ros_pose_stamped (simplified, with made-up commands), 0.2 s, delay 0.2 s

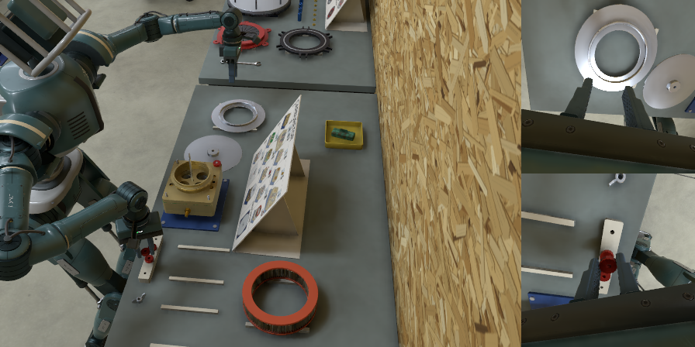R 337 -278 897, 0 0 -100, -91 -41 0, 23. L 456 472 972, 0 -17 -98, 2 -98 18, 43. Base. Camera 769 -1126 2019, -10 72 -68, 99 12 -1
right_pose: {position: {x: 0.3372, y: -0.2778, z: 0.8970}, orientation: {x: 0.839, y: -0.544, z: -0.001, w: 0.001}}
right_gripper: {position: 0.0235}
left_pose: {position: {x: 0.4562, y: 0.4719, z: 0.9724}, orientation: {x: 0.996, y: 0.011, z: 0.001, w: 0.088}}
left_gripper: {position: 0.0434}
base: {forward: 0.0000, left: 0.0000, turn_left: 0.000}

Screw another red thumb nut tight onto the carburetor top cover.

right_pose: {position: {x: 0.3382, y: -0.2553, z: 0.9106}, orientation: {x: 0.911, y: -0.412, z: 0.000, w: 0.001}}
right_gripper: {position: 0.0002}
left_pose: {position: {x: 0.4565, y: 0.4717, z: 0.9722}, orientation: {x: 0.996, y: 0.011, z: 0.001, w: 0.088}}
